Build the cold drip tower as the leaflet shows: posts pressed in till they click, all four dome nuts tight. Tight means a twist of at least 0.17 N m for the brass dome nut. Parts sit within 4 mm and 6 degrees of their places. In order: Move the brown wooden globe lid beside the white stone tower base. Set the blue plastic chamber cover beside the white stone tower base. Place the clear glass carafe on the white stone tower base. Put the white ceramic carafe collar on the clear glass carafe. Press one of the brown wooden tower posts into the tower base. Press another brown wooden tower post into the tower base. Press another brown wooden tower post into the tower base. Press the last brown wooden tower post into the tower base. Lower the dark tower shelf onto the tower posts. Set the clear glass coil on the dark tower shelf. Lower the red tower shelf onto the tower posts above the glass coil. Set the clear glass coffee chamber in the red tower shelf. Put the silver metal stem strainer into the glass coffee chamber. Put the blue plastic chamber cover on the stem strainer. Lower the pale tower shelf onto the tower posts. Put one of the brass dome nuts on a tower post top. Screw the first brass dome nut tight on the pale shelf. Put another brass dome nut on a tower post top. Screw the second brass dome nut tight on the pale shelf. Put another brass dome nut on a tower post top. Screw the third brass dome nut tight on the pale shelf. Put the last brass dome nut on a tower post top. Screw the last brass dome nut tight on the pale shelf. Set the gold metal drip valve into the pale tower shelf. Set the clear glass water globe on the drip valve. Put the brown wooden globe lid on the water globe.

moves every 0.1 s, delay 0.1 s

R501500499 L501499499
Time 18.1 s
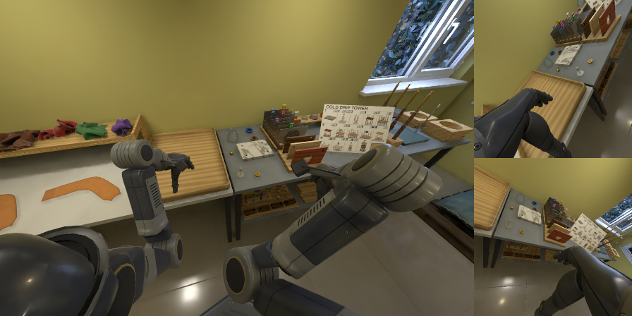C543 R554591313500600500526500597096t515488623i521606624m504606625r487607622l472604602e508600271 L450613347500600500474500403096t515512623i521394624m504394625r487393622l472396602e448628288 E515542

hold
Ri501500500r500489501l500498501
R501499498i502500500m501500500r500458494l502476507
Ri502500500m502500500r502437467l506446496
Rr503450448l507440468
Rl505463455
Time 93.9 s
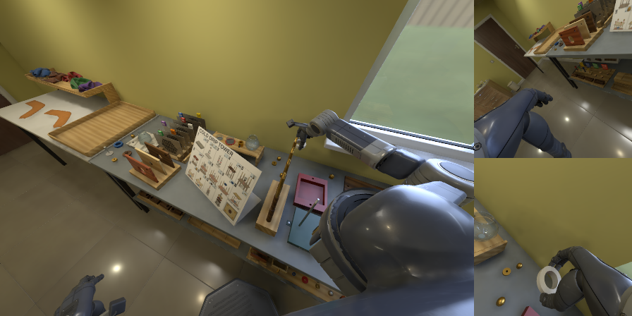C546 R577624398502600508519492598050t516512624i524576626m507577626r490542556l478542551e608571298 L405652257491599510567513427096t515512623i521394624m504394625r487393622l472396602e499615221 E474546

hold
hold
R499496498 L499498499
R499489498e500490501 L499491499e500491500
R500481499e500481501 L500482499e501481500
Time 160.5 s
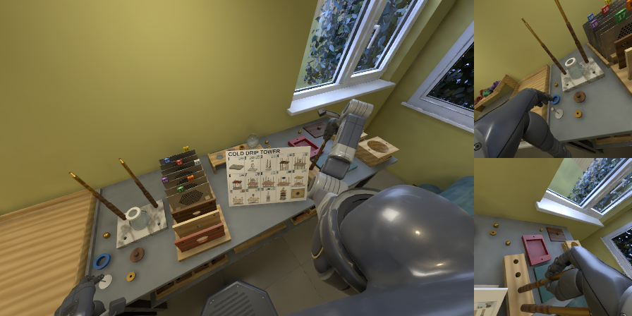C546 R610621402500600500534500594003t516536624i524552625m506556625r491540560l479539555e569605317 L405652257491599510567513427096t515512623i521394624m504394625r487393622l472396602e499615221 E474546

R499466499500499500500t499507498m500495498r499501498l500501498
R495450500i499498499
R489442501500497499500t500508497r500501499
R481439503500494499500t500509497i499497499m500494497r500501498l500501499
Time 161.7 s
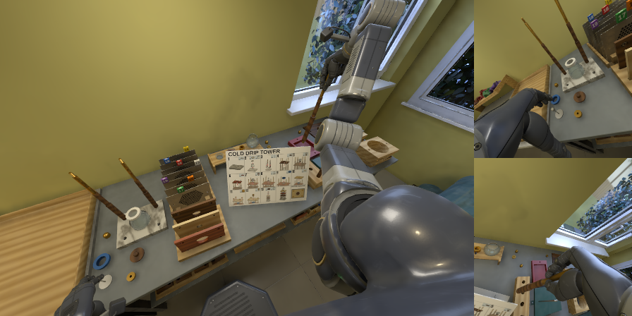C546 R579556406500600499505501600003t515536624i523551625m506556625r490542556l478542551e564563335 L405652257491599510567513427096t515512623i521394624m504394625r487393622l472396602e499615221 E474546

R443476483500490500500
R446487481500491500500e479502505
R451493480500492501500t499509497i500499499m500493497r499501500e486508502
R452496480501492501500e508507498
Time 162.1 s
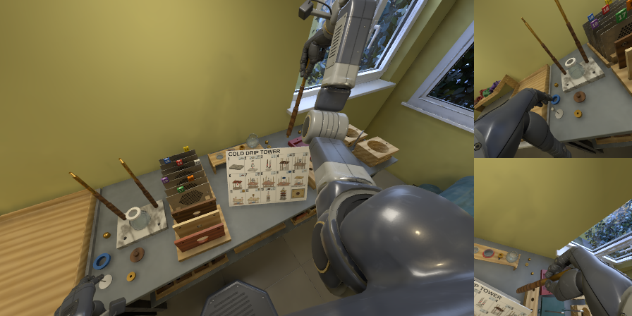C546 R555547399500600500490500600002t515536624i523551625m506556625r490542556l478542551e556563337 L405652257491599510567513427096t515512623i521394624m504394625r487393622l472396602e500615221 E474546

R448498479500491500500e523500495
R446501476499491501500e518496496
R442500474499490501500e504495499
R439501474499489501500e493495502
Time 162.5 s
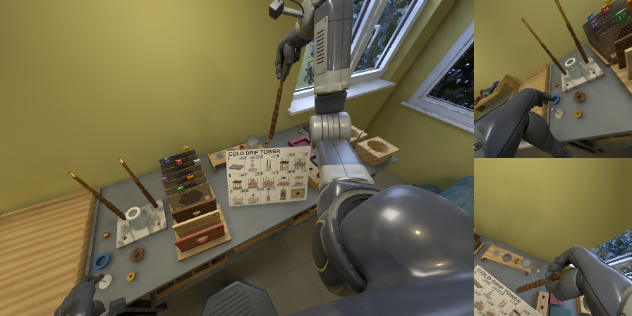C546 R532547389501600500477500597003t515536624i524551624m507556625r489543556l478542551e561563336 L405652257491599510567513427096t515512623i521394624m504394625r487393622l472396602e499615221 E474546

R437500474500490501500e488495503
R438499474500490501500e490488502
R439498474500490501500e493479501
R439499474499490501500e492474500
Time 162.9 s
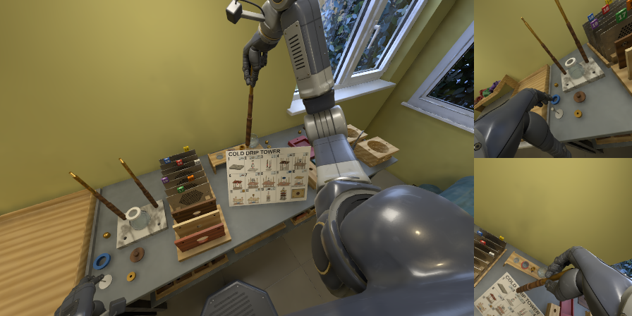C546 R505547378501600500462500592003t515536624i524551624m507556625r489543556l478542551e557556337 L405651257491599510567513427096t515512623i521394624m504394625r487393622l472396602e500615220 E474546

R439499474499490501500e490472499
R439499475500490502500e486470498
R438499475500490502500e472480500
R438499474500490501500i500499500e460490501
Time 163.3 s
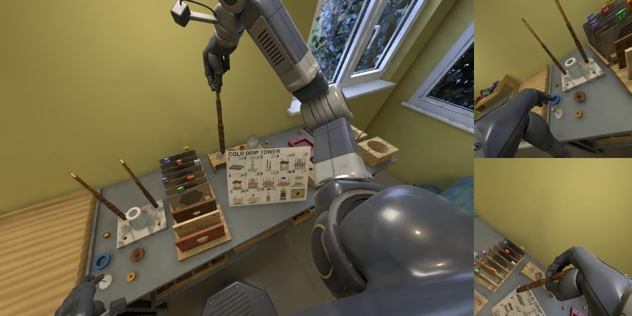C546 R478547368501600500448500585003t515536624i524551624m507556625r489543556l478542551e549545336 L405652257491599510567513427096t515512623i521394624m504394625r487393622l472396602e500615221 E474546

R438499474500489501500e456493499
R439499475500490501500e455493496
R440499475500490501500e453494493
R440499474500490501500e451496489
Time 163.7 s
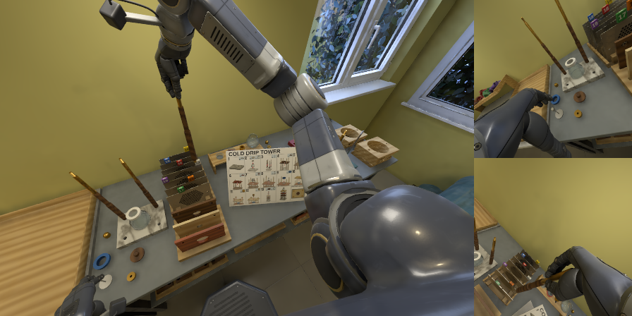C546 R451547356500600499435501576003t515536624i524551625m507556625r489543556l478542551e529541334 L405652257491599510567513427096t515512623i521394624m504394625r487393622l472396602e500615220 E474546

R440499474500490501500e449497484
R440499474501490501500e451495480
R440500474501490501500
R441502474500490501500
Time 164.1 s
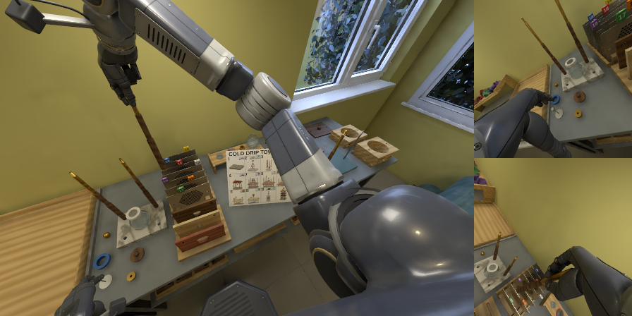C546 R424547345500600499424501565003t515536624i524551625m507556625r489543556l478542551e506539325 L405652257491599510567513427096t515512623i521394624m504394625r487393622l472396602e500615221 E474546

R443508473500490501500m499492496
R446515471501490501500
R452526471501490501500
R459537471501490501500
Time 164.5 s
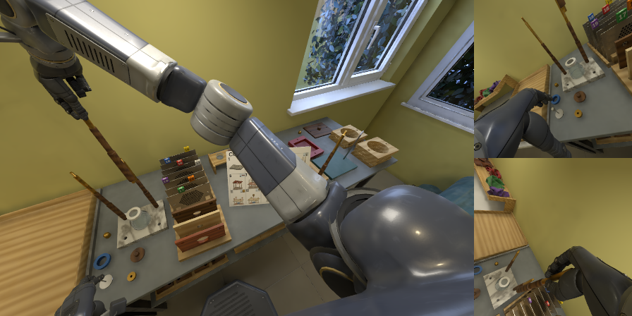C546 R399553333500600499415501552003t515536624i524551625m507556625r489543556l478542551e488539310 L405652257491599510567513427096t515512623i521394624m504394625r487393622l472396602e500615221 E474546

R467546472501490501500
R475551473500490501500e490527496
R481555474500490501500
R484556474500490501500
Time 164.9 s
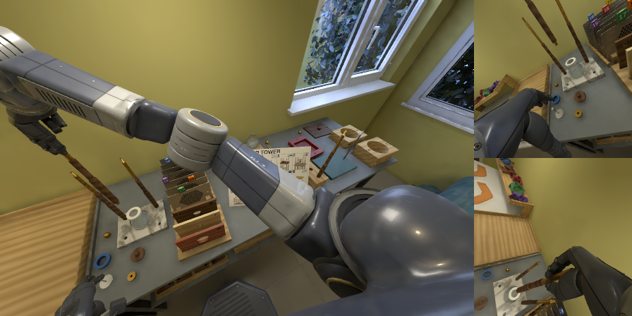C546 R385573321500600499408501538002t515536624i524551625m506556625r489543556l478542551e482551306 L405652257492599510567513427096t515512623i521394624m504394625r487393622l472396602e500615221 E474546

R485556474500490501500
R486554475500491501500
R489548480500493500500
R493541486500496500500
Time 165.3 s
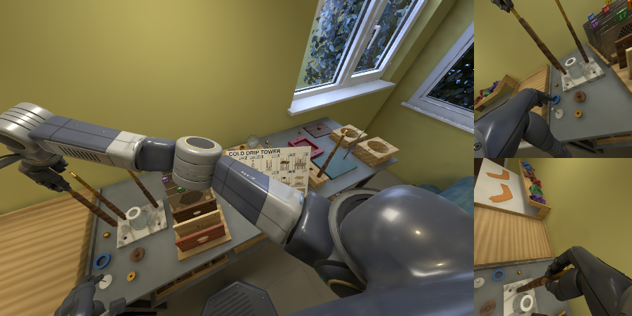C546 R377598310500600499403500524002t515536624i524551625m506556625r489543556l478542551e479564303 L405652257491599510567513427096t515512623i521394624m504394625r487393622l472396602e500615221 E474546

R497532493500498501500
R500523497e501510500
R502510500
R502501500
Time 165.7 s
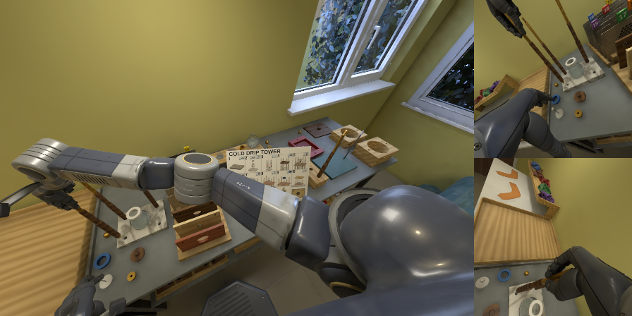C546 R375612307500600499402500521002t515536624i524551625m506556625r489543556l478542551e479569302 L405652257492599510567513427096t515512623i521394624m504394625r487393622l472396602e500615221 E474546

hold
hold
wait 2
R503499500
R504499500
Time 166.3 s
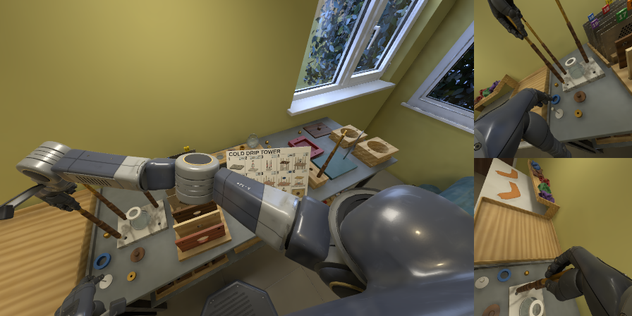C546 R376612307500600499402500522002t515536624i524551625m506556625r489543556l478542551e480569303 L405652257492599510567513427096t515512623i521394624m504394625r487393622l472396602e500615221 E474546

hold
hold
R502499500
hold
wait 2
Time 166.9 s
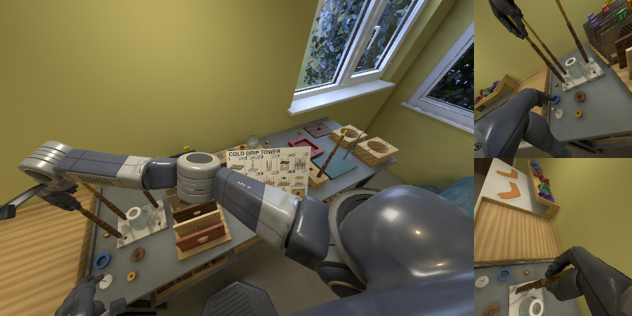C546 R376612307500600499402500522002t515536624i524551625m506556625r489543556l478542551e480570303 L405652257492599510567513427096t515512623i521394624m504394625r487393622l472396602e500615221 E474546

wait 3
R501503500500500498500
R501508500501500497500
R500510499
R501511500
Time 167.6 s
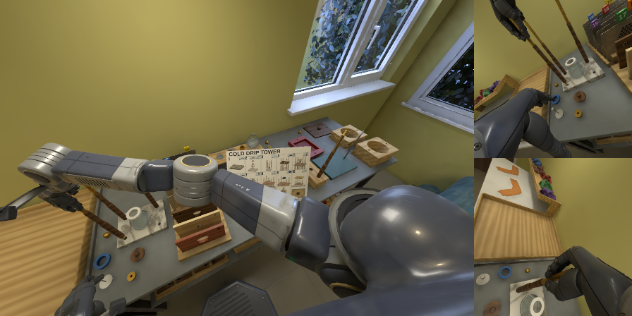C546 R376615308503600500402502522002t515536624i524551625m506556625r489543556l478542551e478570301 L405652257492599510567513427096t515512623i521394624m504394625r487393622l472396602e500615221 E474546

R502508499
R502504500
hold
hold
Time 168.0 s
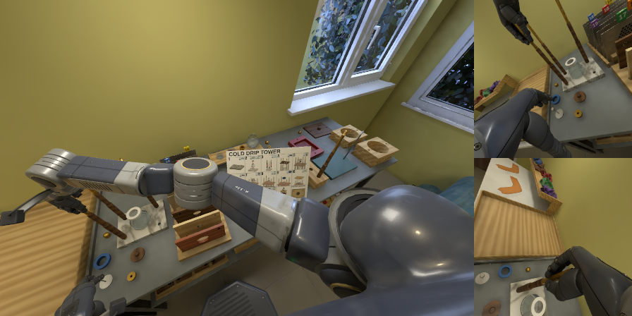C546 R376618308502600500402502522002t515536624i524551625m506556625r489543556l478542551e479571300 L405652257492599510567513427096t515512623i521394624m504394625r487393622l472396602e500615221 E474546

hold
R501502499
R501506499
R502506499
R502505500
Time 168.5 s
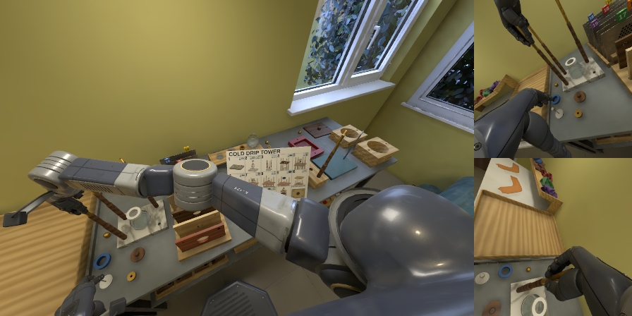C546 R376620308502600500402502521002t515536624i524551625m506556625r489543556l478542551e478572300 L405652257492599510567513427096t515512623i521394624m504394625r487393622l472396602e500615221 E474546

R502504500
R502503499
hold
hold
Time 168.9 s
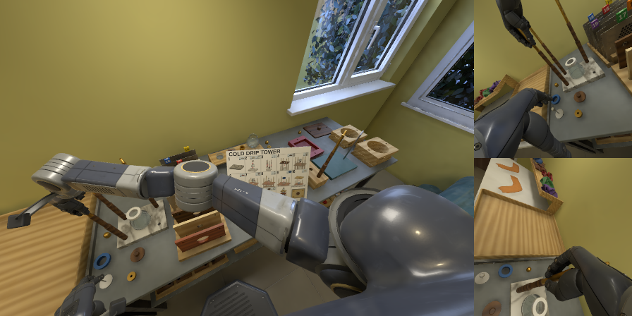C546 R376621308502600500402502522002t515536624i524551625m506556625r489543556l478542551e478573300 L405652257491599510567513427096t515512623i521394624m504394625r487393622l472396602e500615221 E474546

hold
hold
R501499499
hold
hold
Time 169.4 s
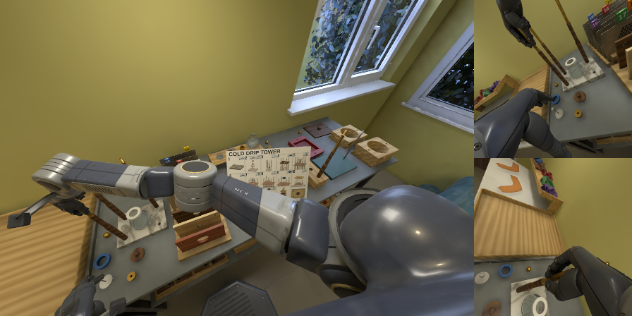C546 R376621308502600500402502522002t515536624i524551625m506556625r489543556l478542551e478573300 L405652257492599510567513427096t515512623i521394624m504394625r487393622l472396602e500615221 E474546

hold
Rt498508498m499493497
R502500499t499503499m500497499
R502501499t500499500i500501500m500501500
Rt500498500i500502500m500502500
Rt500497500i500504500m500503500
Rt500496500i500505500m500504500
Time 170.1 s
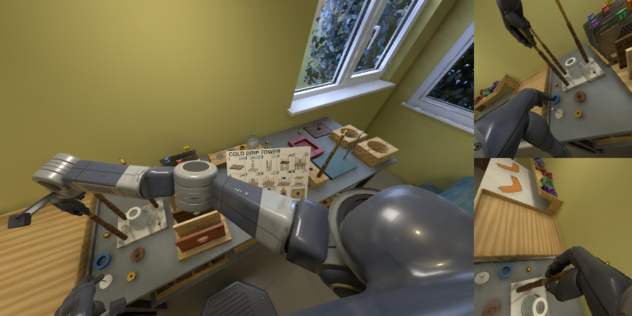C546 R376621308502600500402502522006t515534624i524553625m506558625r489543556l478542551e478573300 L405652257492599510567513427096t515512623i521394624m504394625r487393622l472396602e500615221 E474546

Rt500490500i500515500m500510500r500498503l501498502
Rt500492500i500514501m500510500r500499503l500499503
Rm500507500r500498507l501498506
hold
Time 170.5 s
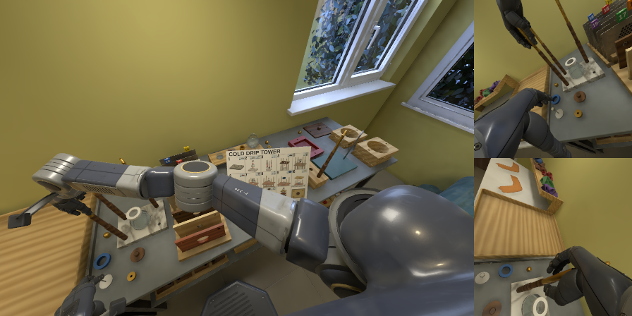C546 R376621308502600500402502522027t515526624i524567625m506568625r490542559l478540554e478573300 L405652257492599510567513427096t515512623i521394624m504394625r487393622l472396602e500615221 E474546

Rr500500504l500500503
Rr500500502l500500502
Rr500500502
hold
R502498499l501500501
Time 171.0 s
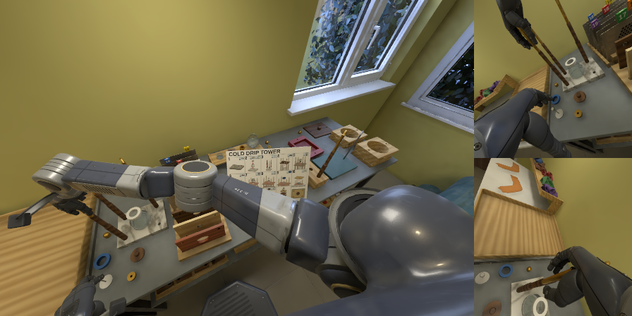C546 R376621308502600500402502522030t515525624i524569625m506569625r490541565l478539559e478573300 L405652257492599510567513427096t515512623i521394624m504394625r487393622l472396602e500615221 E474546

R502486499
R501470499
R502454500
R505444500
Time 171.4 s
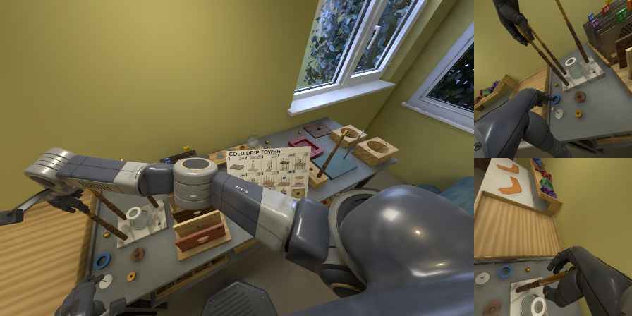C546 R376613308502600500402502522030t515525624i524569625m506569625r490541566l479539560e478567301 L405652257492599510567513427096t515512623i521394624m504394625r487393622l472396602e500615221 E474546

R517451505500502500500
R532465510500505500500e522492534
R544477515500507500500
R553488517499509500500
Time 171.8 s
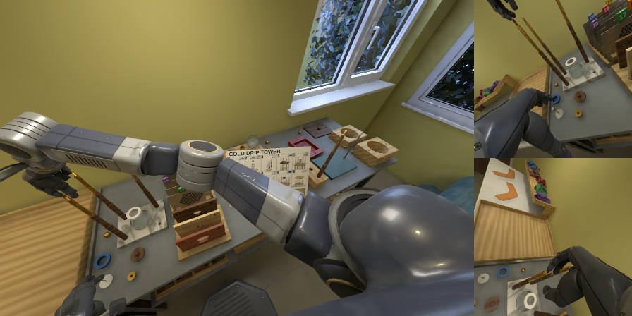C546 R385594311502600501404502526030t515525624i524569625m506569625r490541566l479539560e487564314 L405652257492599510567513427096t515512623i521394624m504394625r487393622l472396602e501615221 E474546

R559496519499511499500
R562498520500511499500e546513534
R563498520500511499500e548509530
R564498519499512499500e549508525
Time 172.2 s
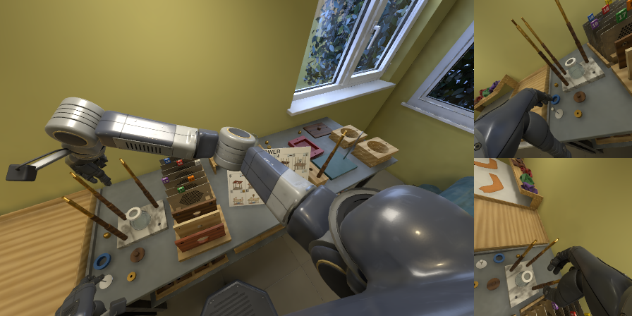C546 R410591319501600500409501541030t515525624i524569625m506569625r490541566l479539560e507569329 L405652257492599510567513427096t515512623i521394624m504394625r487393622l472396602e500615221 E474546

R564498520499512499500e550510520
R563498520500512499500e549511515
R563498520500512499500e549509511
R563498520500512499500e550510507
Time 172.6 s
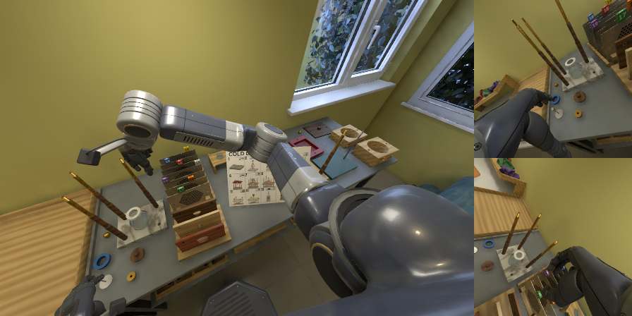C546 R438590329501600500418501558030t515525624i524569625m506569625r490541566l479539560e529573336 L405652257492599510567513427096t515512623i521394624m504394625r487393622l472396602e500615221 E474546

R563498520499511499500e551509503
R563498520499511499500e552508499
R562498519500512499500e551509495
R562497519500512500500e550510490
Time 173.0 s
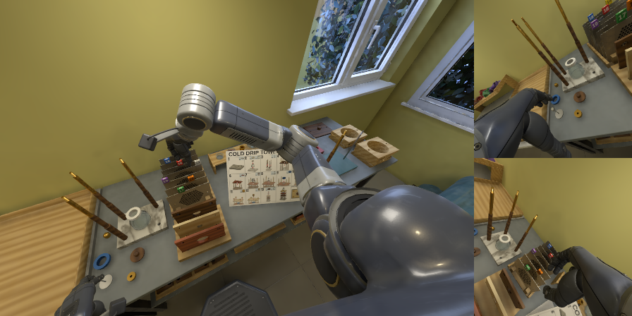C546 R465589338501600500430501571030t515525624i524569625m506569625r490541566l479539560e552577336 L405652257492599510567513427096t515512623i521394624m504394625r487393622l472396602e500615221 E474546

R562497520500512499500e554505487
R562497520500512499500e556497483
R562498519500511499500e555500477
R562497519500511500500e547506473
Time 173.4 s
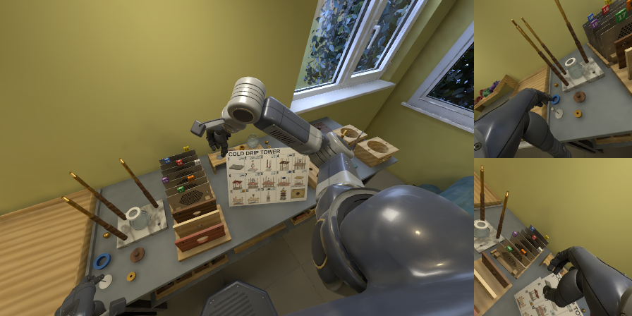C546 R493588347501600500444501583030t515525624i524569625m506569625r490541566l479539560e576578328 L405652257491599510567513427096t515512623i521394624m504394625r487393622l472396602e500615221 E474546

R561497519500512500500e540510471
R561497519499512499500e535509471
R561497520500512499500e531508470
R561497520500512500500e527508470
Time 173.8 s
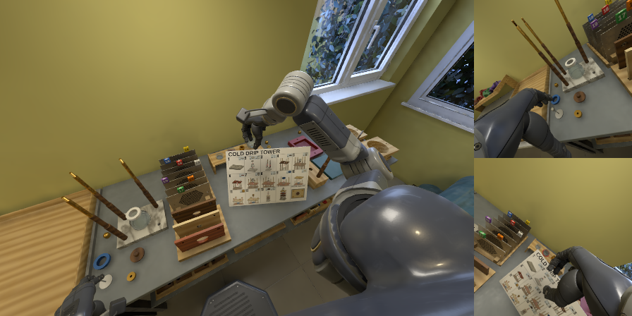C546 R520587357501600499459501591030t515525624i524569625m506569625r490541566l479539560e592583314 L405652257491599510567513427096t515512623i521394624m504394625r487393622l472396602e499615221 E474546

R561496519500511500500e523505472
R560497519501511499500e519503475
R560497519501512499500e515502478
R560497519500512500500e513500480
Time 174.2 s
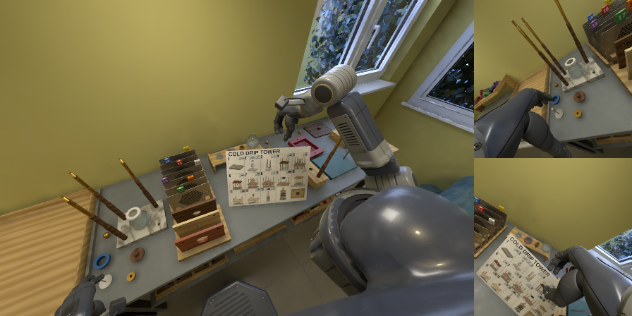C546 R547586366500600499476501597030t515525624i524569625m506569625r490541566l479539560e601585303 L405652257491599510567513427096t515512623i521394624m504394625r487393622l472396602e499615221 E474546

R561496519500512500500e511497484
R561496518501511499500e509496487
R560497519501511499500e508494490
R561497519501512499500e506491494
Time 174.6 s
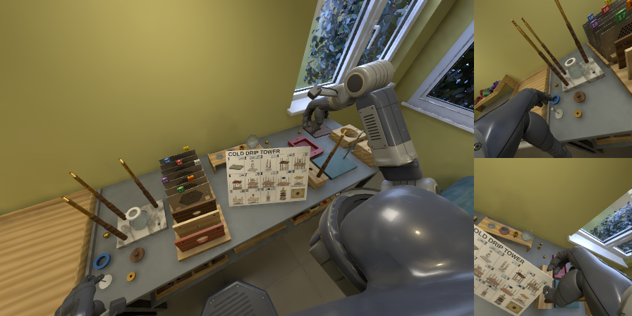C546 R575585375500600499493501600030t515525624i524569625m506569625r490541566l479539560e605583297 L405652257491599510567513427096t515512623i521394624m504394625r487393622l472396602e499615221 E474546

R560496519501512500500e502494500
R560496519501512500500e501491504
R557498518501511499500e501489505
R550501516501509499500e501489504
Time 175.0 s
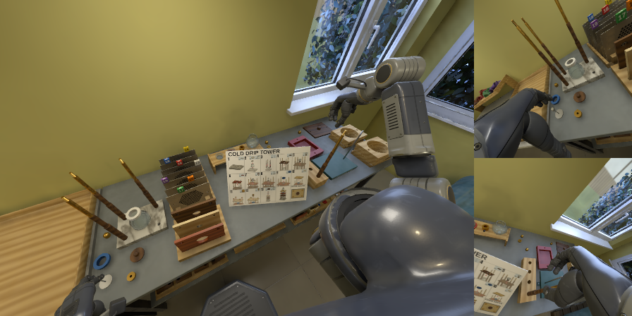C546 R602584384499600499512501599030t515525624i524569625m506569625r490541566l479539560e606579298 L405652257491599510567513427096t515512623i521394624m504394625r487393622l472396602e499615221 E474546

R538507512501507499500
R521515506
R506517502
R500510500
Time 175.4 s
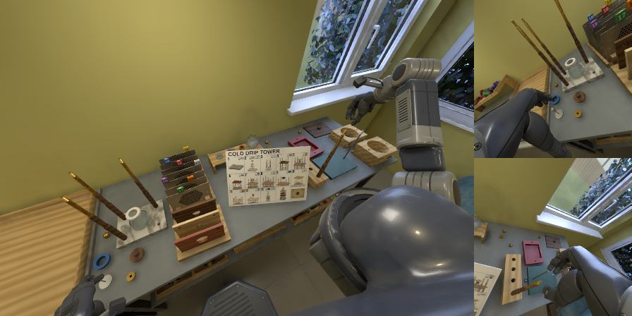C546 R616589389500600500520500598030t515525624i524569625m506569625r490541566l479539560e606579298 L404652257491599510567513427096t515512623i521394624m504394625r487393622l472396602e499615221 E474546

hold
hold
hold
hold
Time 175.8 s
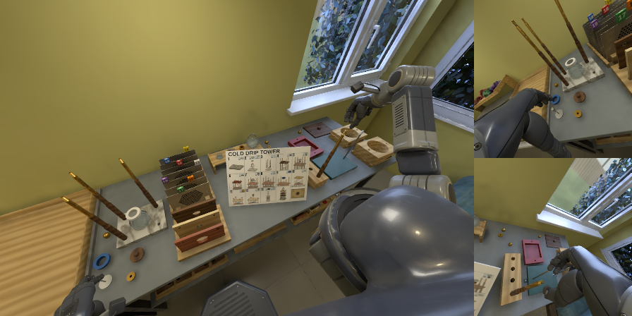C546 R617591389500600500520500598030t515525624i524569625m506569625r490541566l479539560e606580298 L404652257491599510567513427096t515512623i521394624m504394625r487393622l472396602e499615221 E474546

hold
R498499498
R497499497
hold
hold
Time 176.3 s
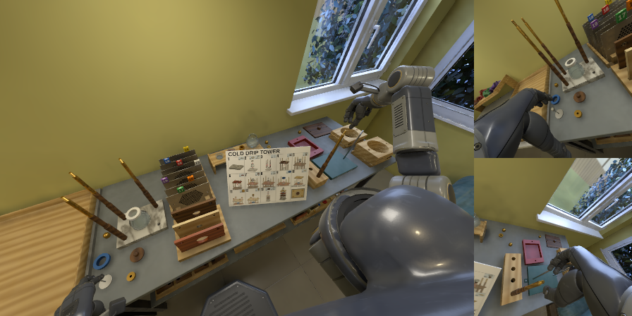C546 R616591389500600500520500598030t515525624i524569625m506569625r490541566l479539560e606580298 L404652257491599510567513427096t515512623i521394624m504394625r487393622l472396602e499615221 E474546

hold
R500505498
R500512497
R500524497
R500534498500500500500
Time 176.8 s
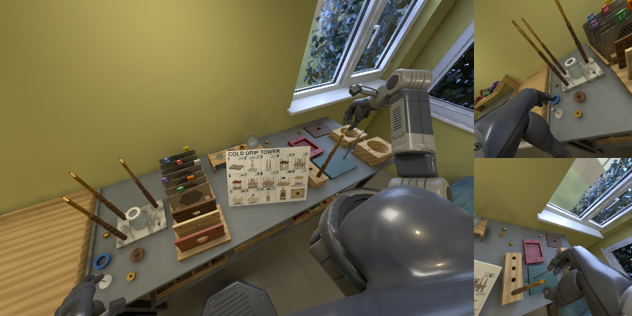C546 R616595389500600500520500598030t515525624i524569625m506569625r490541566l479539560e605584296 L404652257491599510567513427096t515512623i521394624m504394625r487393622l472396602e499615221 E474546

R499538498e496520491
R499536499
R499531498
R499526498
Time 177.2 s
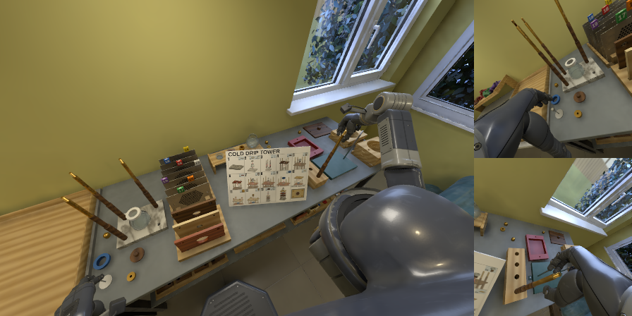C546 R616612389500600500520500598030t515525624i524569625m506569625r490541566l479539560e603593292 L404652257491599510567513427096t515512623i521394624m504394625r487393622l472396602e499615221 E474546

R500519499
R500513498
R499509498
R500506498
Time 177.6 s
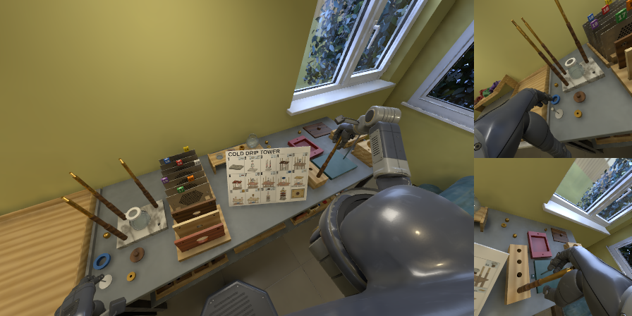C546 R616620388500600500520500598030t515525624i524569625m506569625r490541566l479539560e601597291 L404652257491599510567513427096t515512623i521394624m504394625r487393622l472396602e499615221 E474546

R500503499
hold
hold
hold
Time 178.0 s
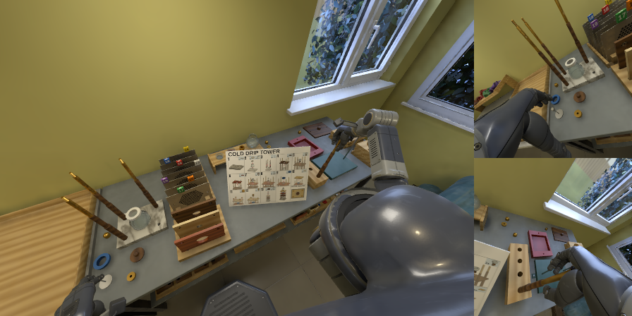C546 R616621389500600500520500598030t515525624i524569625m506569625r490541566l479539560e601598291 L404652257491599510567513427096t515512623i521394624m504394625r487393622l472396602e499615221 E474546

Rt500504500i500495500m500495500
hold
Rt500504500i500495500m500495500
Rt500504500i500495500m500495500
Ri500495500m500495500
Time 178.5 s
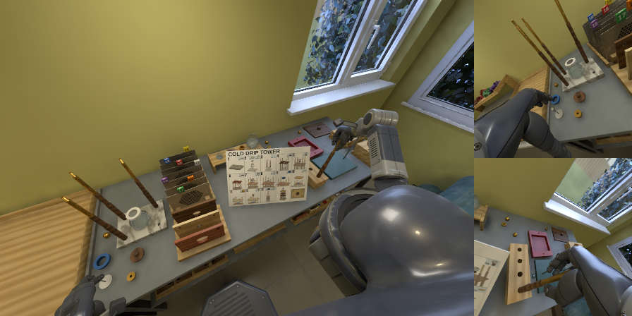C546 R616621389500600500520500598019t515529624i524563626m506563625r490541566l479539560e601598291 L404652257491599510567513427096t515512623i521394624m504394625r487393622l472396602e499615221 E474546

Rt500503500i500494500m500495500
Rt500503500i500494500m500495500
Rt500504500i500494500m500495500
Rt500504500i500494500m500495500
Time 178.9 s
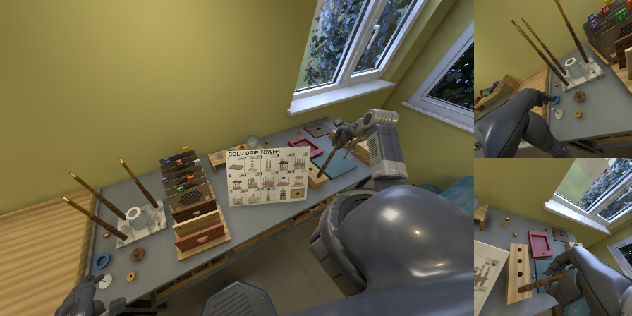C546 R616621389500600500520500598008t515533624i524555626m506557625r490541566l479539560e601598291 L404652257491599510567513427096t515512623i521394624m504394625r487393622l472396602e499615221 E474546

Rt500502500i500495500m500495500
Rt500503499i499498499m500499499
Rt500507498i499497498m500497498r500500498l500500498
Rt500510497m500497497r500500497
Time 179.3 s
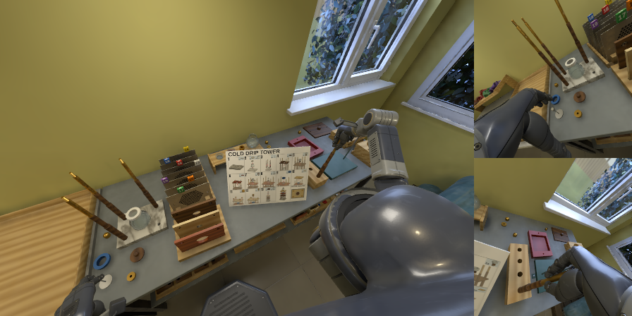C546 R616621389500600500520500598005t515534624i524552625m506556626r490541565l479539559e601598291 L404652257491599510567513427096t515512623i521394624m504394625r487393622l472396602e499615221 E474546

Rt500506498i499499499m500497498l501500497
Rt500507498i499498499m500496498r500500497
R499490498r500500497l501500498
R499476498l500500498
R497460498m499495498r500500497l500500498e509479506
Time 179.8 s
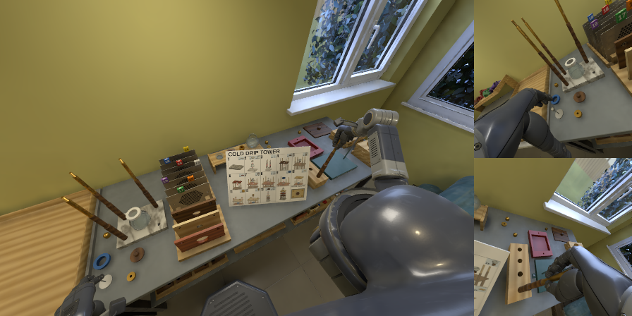C546 R616619388500600500520500598004t515535624i523552625m507556625r490541561l479539556e602596292 L404652257491599510567513427096t515512623i521394624m504394625r487393622l472396602e499615221 E474546

R492447497500499500500e511472508
R484442494500496500500t500508498m499494498r500501498l500501498e509472509
R474443491500493500500t500509497i499497499r500501498e506474509
R467445489500491500500m500494497r500501498l500501498e504475509
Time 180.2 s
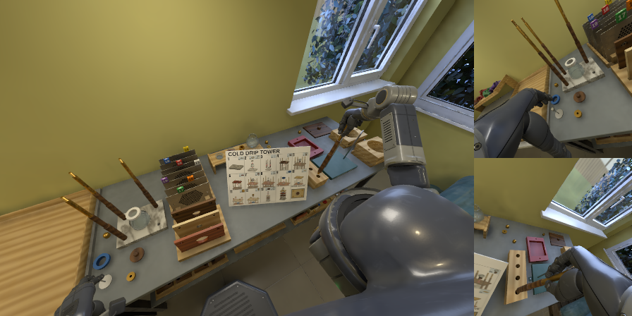C546 R611596387500600500516500599003t515535624i523552625m506555625r490541559l479540553e606584295 L404652257491599510567513427096t515512623i521394624m504394625r487393622l472396602e499615221 E474546

R463448487500491501500r500501498e502475511
R459453486499491501500l500501499e500477512
R454459485500491500500r500501499l500501499e499480511
R448467483500490500500
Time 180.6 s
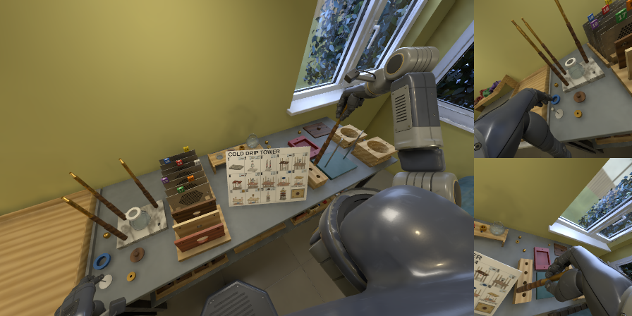C546 R594575382500600500502500600003t515535624i523551625m506555625r490542557l478541551e606574300 L404652257491599510567513427096t515512623i521394624m504394625r487393622l472396602e499615221 E474546

R444476481500490500500
R441485481499491501500e496487510
R439491481499491501500e501481503
R439496480500491500500e501481502
